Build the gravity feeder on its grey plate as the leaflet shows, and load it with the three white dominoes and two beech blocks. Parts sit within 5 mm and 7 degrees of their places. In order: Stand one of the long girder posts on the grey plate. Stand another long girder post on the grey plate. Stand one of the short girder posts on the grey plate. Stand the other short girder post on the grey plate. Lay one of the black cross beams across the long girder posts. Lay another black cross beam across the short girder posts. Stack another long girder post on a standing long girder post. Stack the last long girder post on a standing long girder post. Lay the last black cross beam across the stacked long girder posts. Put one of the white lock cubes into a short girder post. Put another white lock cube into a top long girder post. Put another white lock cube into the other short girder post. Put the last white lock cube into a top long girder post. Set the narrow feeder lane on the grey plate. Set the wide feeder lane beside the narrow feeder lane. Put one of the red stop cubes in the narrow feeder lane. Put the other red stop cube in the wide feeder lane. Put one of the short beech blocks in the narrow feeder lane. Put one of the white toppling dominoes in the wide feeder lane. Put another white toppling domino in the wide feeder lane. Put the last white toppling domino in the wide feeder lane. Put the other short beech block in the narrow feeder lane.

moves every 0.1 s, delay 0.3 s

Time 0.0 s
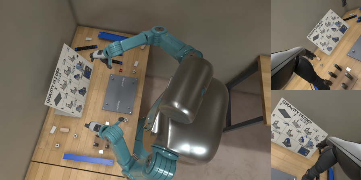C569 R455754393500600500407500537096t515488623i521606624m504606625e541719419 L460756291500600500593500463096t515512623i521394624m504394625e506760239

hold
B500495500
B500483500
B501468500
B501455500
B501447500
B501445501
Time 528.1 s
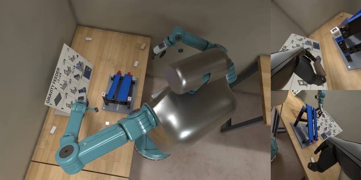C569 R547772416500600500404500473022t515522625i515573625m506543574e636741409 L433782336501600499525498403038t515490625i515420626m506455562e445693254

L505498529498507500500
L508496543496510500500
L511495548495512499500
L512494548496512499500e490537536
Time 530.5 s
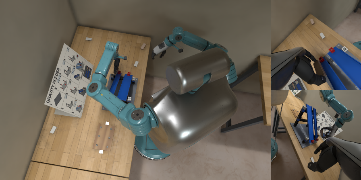C569 R547772416500600500404500473022t515522625i515573625m506543574e636741408 L478785398492583445486445418038t515490625i515420626m506455562e459728336

L499508494
L499507495
L499506496
L499504497
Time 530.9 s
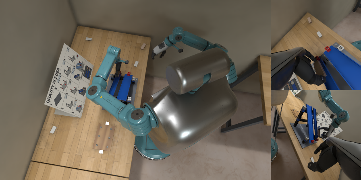C569 R547772416500600500404500473022t515522625i515573625m506543574e636741408 L480790394492583445486445418038t515490625i515420626m506455562e458731333

hold
L500500500
hold
hold
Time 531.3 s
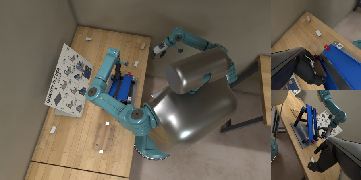C569 R547772416500600500404500473022t515522625i515573625m506543574e636741408 L479792392492583445486445418038t515490625i515420626m506455562e458732331

hold
L501501499
L501501499501500499500
L501502498
L501502499501500499500
L501502499
L500501499
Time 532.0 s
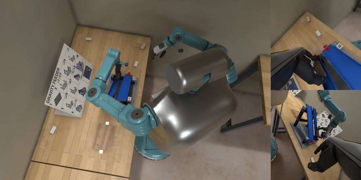C569 R547772416500600500404500473022t515522625i515573625m506543574e636741408 L480792392493584446486446417038t515490625i515420626m506455562e458732330

L500502499
L500503498
L500503498
L499503499
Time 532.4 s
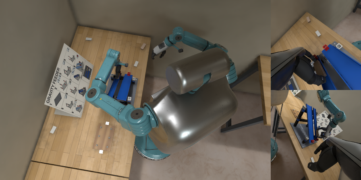C569 R547772416500600500404500473022t515522625i515573625m506543574e636741408 L480793392494584447485446417038t515490625i515420626m506455562e457733329

L499502499
hold
L500500499
hold
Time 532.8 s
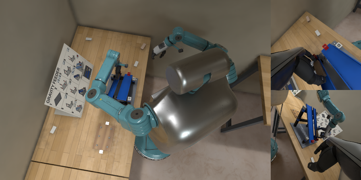C569 R547772416500600500404500473022t515522625i515573625m506543574e636741408 L480794391494584447485446417038t515490625i515420626m506455562e457733329

hold
hold
L500501499
L500502499
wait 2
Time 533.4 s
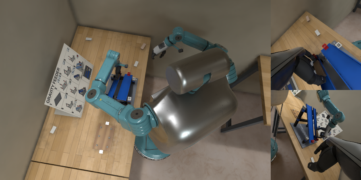C569 R547772416500600500404500473022t515522625i515573625m506543574e636741408 L480794391494584447485446417038t515490625i515420626m506455562e457733329

hold
Lt500496500i500504500
Lt500499500i500500501
Lt500501500i500499500
Lt500502500i500499500
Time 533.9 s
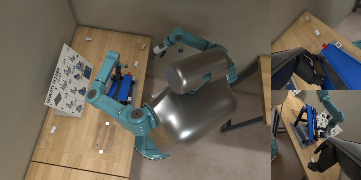C569 R547772416500600500404500473022t515522625i515573625m506543574e636741408 L480794390494584446485446417038t515490625i515420626m506455562e457734328

Lt500503500i500498499
Lt500503500i500498500
Lt500503500i500497500
L500499501t500501500i500496500m500501505
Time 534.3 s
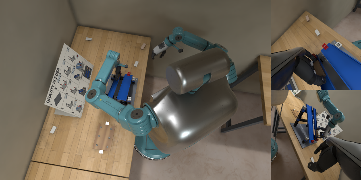C569 R547772416500600500404500473022t515522625i515573625m506543574e636741408 L480795390494584447485446417041t515492625i515417626m506455562e457734328

L500498502m500501506
L500497503m500500506
L500496503m500500506
L501495503m500500506
L501495503
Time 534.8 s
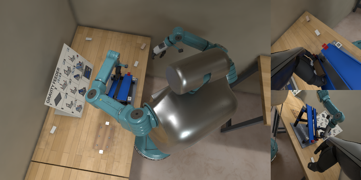C569 R547772416500600500404500473022t515522625i515573625m506543574e636741408 L480794391494584447485446417045t515494625i515413626m506456566e457733329

L500496503
L500494504
L501491505
L502489507
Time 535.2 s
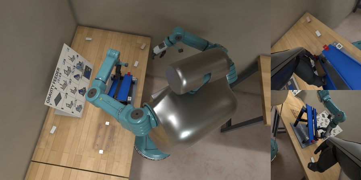C569 R547772416500600500404500473022t515522625i515573625m506543574e636741408 L480792392494584447485446417045t515494625i515413626m506456573e457733330

L502489508
L501490507
L501492506
L500495504
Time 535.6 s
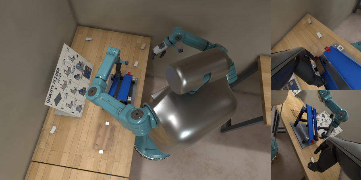C569 R547772416500600500404500473022t515522625i515573625m506543574e636741408 L480789394494584447485446417045t515494625i515413626m506456574e458731332

hold
hold
L500500500
hold
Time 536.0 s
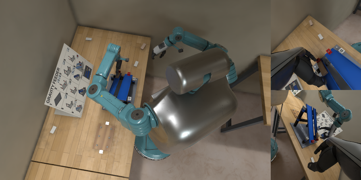C569 R547772416500600500404500473022t515522625i515573625m506543574e636741408 L481786397494584447485446417045t515494625i515413626m506456574e459730334

L499499499501500500500
L493497496503500500500t500496500i500504500m500500499
L485495492506500500500t500501500i500499500m500500501
L476492488509499499500m500500501e479495471
L469489484511498499500t500504500i500496500
L464488483512498499500t500504500i500496500
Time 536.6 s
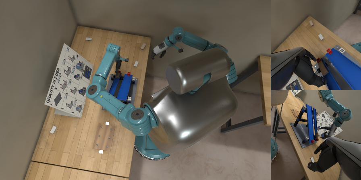C569 R547772417500600500404500473022t515522625i515573625m506543574e636741408 L480785396494585448485448416044t515493625i515413626m506456574e458729333

L463489483513499499500t500505500i500495500
L464489482513499500500
L466490480512498500500t500504500i500497500
L469492477511497499500
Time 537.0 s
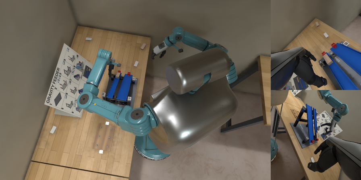C569 R547772416500600500404500473022t515522625i515573625m506543574e636741408 L468781391496592462486461409048t515496625i515410626m506456575e448728319

L472496472511496499500t500502500i500498500
L478500463508494500500
L483503456505491501500t500502500i500497500
L486505453504490501500
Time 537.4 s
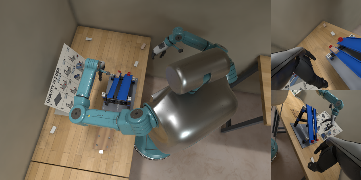C569 R547772416500600500404500473022t515522625i515573625m506543574e636741408 L453777384498598479489479403055t515501625i515406626m506456575e442725300

L486506453504489500500t500503500i500498500
L485506452504489500500
L485504451504490501500t500503500i500498500
L486504450504490501500
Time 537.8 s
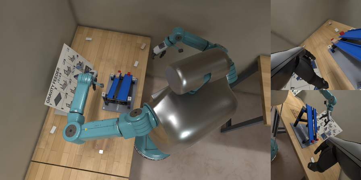C569 R547772416500600500404500473022t515522625i515573625m506543574e636741408 L444778368499599488500488401059t515503625i515402626m506456575e440719278

L486504451505490500500t500502499i500498499
L486505453505489500500t500501500
L486506455504489500500t500502499i500497499
L485508459502488500500
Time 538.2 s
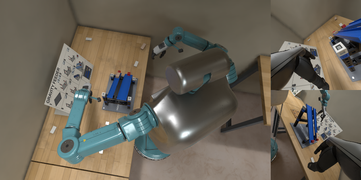C569 R547772416500600500404500473022t515522625i515573625m506543574e636741408 L437780348499600495515495401064t515507625i515400626m506456575e442703260

L482510463501486500500t500502500i500495499
L481510467500484500500
L483510469500484500500i500496499
L483510469499484500500t500501500
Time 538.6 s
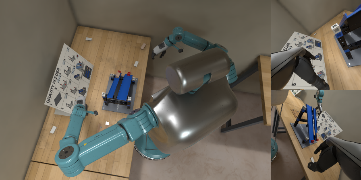C569 R547772416500600500404500473022t515522625i515573625m506543574e636741408 L431783329500600500531500405065t515508624i515401626m506456575e446688252

L483510468499484500500
L481511468500484500500i500499500
L481511469500484500500
L482511468500484500500t500501500i500498500
